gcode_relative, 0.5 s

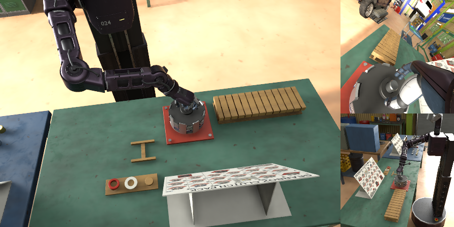R 420 192 126, -1 1 -100, 42 91 0, 53, tips 13 7 105, 20 73 105, 6 73 105, -8 34 55, -18 33 50. Base. Camera 987 17 912, -57 11 -81, 27 96 -6

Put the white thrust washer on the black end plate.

G91 G1 X59.6 Y-82.0 Z-4.6 A-0.2 B0.0 C-17.0 S58.3
